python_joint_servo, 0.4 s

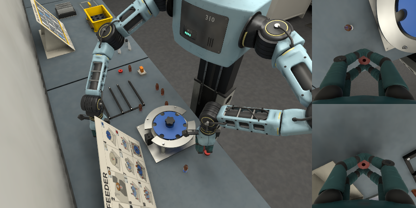R joints 58 27 -88 59 -109 65 1, 528 -196 877, 0 1 -100, -82 -57 -1, 0, tips 19 -2 129, 19 4 130, -19 2 128, -19 -5 130. L joints 70 63 -111 129 56 -68 121, 303 211 958, 0 0 -100, -70 -72 0, 0, tips 20 1 130, 19 -5 130, -19 -1 129, -19 5 130. Torso joints 881. Base. Camera 742 397 1753, -45 -47 -76, -70 71 -2
right.servo_j([1.018, 0.476, -1.539, 1.038, -1.895, 1.127, 0.023])
right.gripper.move(0.000)
right.move_thumb(0.019, -0.002, 0.129)
right.move_index(0.019, 0.004, 0.130)
right.move_middle(-0.019, 0.002, 0.128)
right.move_ring(-0.019, -0.005, 0.130)
left.servo_j([1.218, 1.103, -1.929, 2.259, 0.982, -1.188, 2.104])
left.gripper.move(0.000)
left.move_thumb(0.020, 0.001, 0.130)
left.move_index(0.019, -0.005, 0.130)
left.move_middle(-0.019, -0.001, 0.129)
left.move_ring(-0.019, 0.005, 0.130)
torso.move(0.881)
base.move(0.000, 0.000, 0.000)

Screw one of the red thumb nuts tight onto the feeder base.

right.servo_j([1.018, 0.476, -1.539, 1.039, -1.896, 1.127, 0.024])
right.move_thumb(0.018, 0.003, 0.127)
right.move_index(0.019, -0.004, 0.125)
right.move_middle(-0.019, -0.005, 0.125)
right.move_ring(-0.019, 0.005, 0.125)
left.servo_j([1.203, 0.894, -1.804, 2.147, 1.074, -1.281, 2.486])
left.move_thumb(0.019, -0.004, 0.127)
left.move_index(0.019, 0.006, 0.125)
left.move_middle(-0.019, 0.007, 0.125)
left.move_ring(-0.019, -0.005, 0.125)
